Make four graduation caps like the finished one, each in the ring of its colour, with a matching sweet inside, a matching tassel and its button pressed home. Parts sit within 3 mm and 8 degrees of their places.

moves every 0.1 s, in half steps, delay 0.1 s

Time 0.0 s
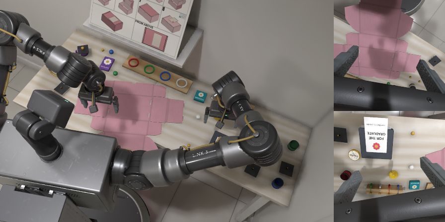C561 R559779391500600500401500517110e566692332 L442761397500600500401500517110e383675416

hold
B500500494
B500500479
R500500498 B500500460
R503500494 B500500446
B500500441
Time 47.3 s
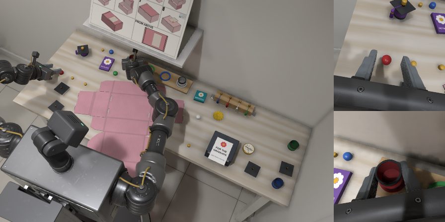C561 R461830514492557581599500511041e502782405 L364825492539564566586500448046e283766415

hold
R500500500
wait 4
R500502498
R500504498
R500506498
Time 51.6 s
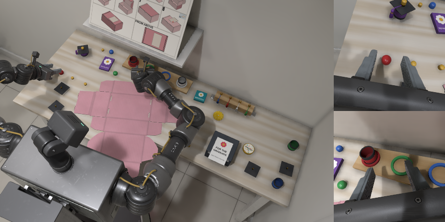C561 R478819490499557582600500501056e531781394 L364825492540564566586500448046e283766415

R574496435498514500500
R576498435498514500500
R577498437498514500500
R581496440498514500500
R584494447500514500500
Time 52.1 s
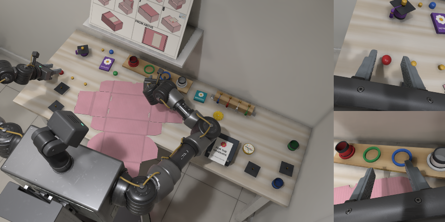C561 R499818472510558581599500488056e548782380 L364825492540564566586500448046e283766415

R587494450500514500504
R586496453498514500500
R584496453498514500500
R584498455500514500500
R586498455500514500500
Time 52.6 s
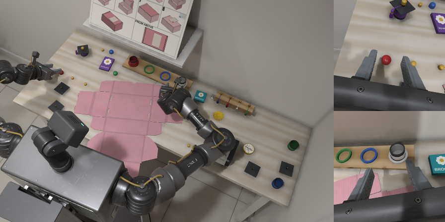C561 R518817460518558580597500478060e558781370 L364825492540564566586500448046e283766415

R588500456500514500500
R588500456500514500500
R586500455498514500503
R588500456500516500500e533486435
R586500455500516500500
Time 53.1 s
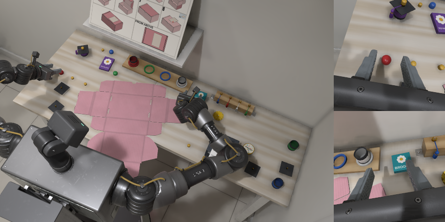C561 R542816448529558576594500465061e569779350 L364825492540564566586500448046e283766415

R588500454500514500496
R586500453500514500500
R587500452500514500497
R586498453500514500500
R588496456500514500500
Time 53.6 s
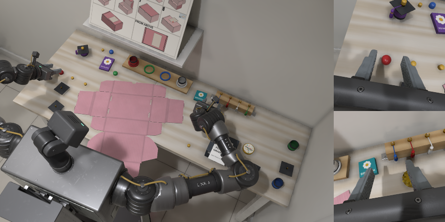C561 R562816437538558572589500454059e574777335 L364825492540564566586500448046e283766415

R588498458500516500500
R588498456500516498500
R588498456500514500504
R588500454500514500500
R588500454500514500500
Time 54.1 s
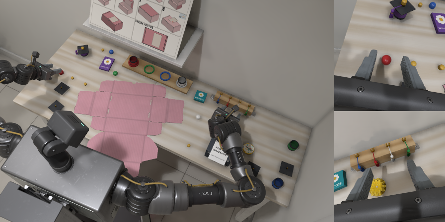C561 R585816425547558567582500443064e577775320 L364825492540564566586500448046e283766415

R586502455500514500500
R586504457500516500500
R586504457500516498500
R588506458500514498503
R588510458500514500500
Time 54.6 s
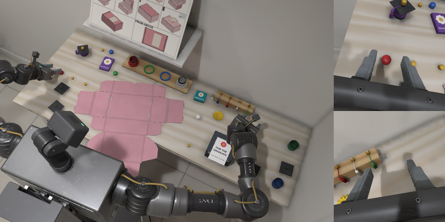C561 R607817414555558560574500432064e577772309 L364825492539564566586500448046e283766415

R588512458500514500497
R586516457500516500500e501490484
R584518457500516500500
R585516459500516500500
R583520459500514500500
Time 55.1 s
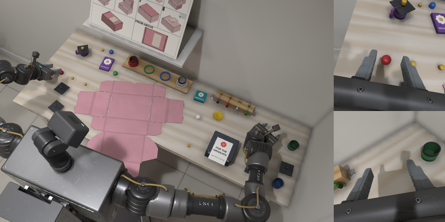C561 R629820403562558552564500423064e577771304 L364825492539564566586500448046e283766415

R583520461500514498500
R578520464500514498500
R567514470500512500500
R549510479500508500500
R531506486
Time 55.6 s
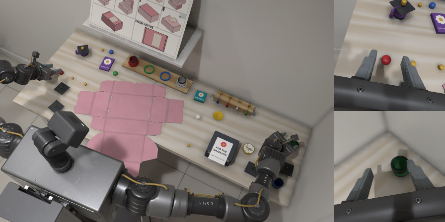C561 R650825394568558545555500416064e577773305 L364825492539564566586500448046e283766415

R516502493
R505500497
hold
hold
hold
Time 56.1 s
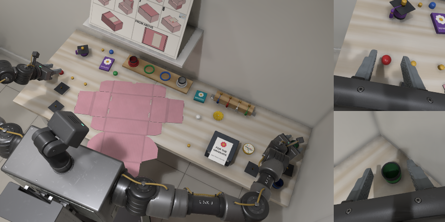C561 R654826392569558543553500415064e577773306 L364825492539564566586500448046e283766415

R500502500
R502504502
R503508505
R505510505
R506512503
R504510503500502500503
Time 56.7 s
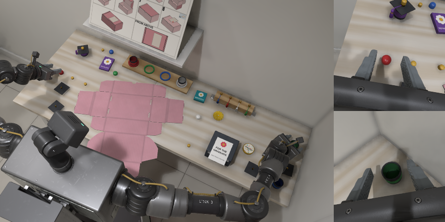C561 R655827393569558543553500415064e577774308 L364825492539564566586500448046e283766415

R504510503
R504510503
R506512503
R506512503500500500496
R504512503500500500495
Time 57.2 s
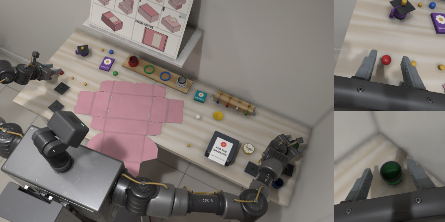C561 R656830393569558543552500415067e577775309 L364825492539564566586500448046e283766415

R504510503
R504510503
R504510503
R504512503
R504512503
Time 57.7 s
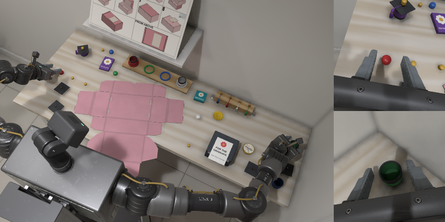C561 R657833394569558543553500415062e577777312 L364825492539564566586500448046e283766415

R504512503
R503510505
R504510503500500498503
R504508503
R504508501500500500500
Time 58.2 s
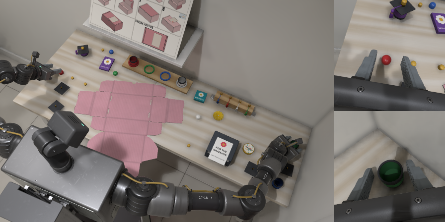C561 R658836395570558543553500415062e577779313 L364825492539564566586500448046e283766415

R502504502500500500495
hold
hold
hold
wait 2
R500500498500500500494
